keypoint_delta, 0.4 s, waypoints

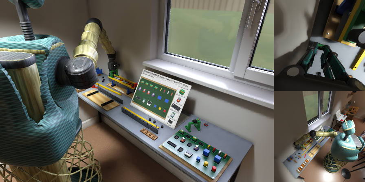R -242 736 1709, 0 100 0, -70 0 -71, 21. Base. Camera 1515, 0 47 88, 100 1 0

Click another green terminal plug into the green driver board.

R497430493484499485514499514 B500500500
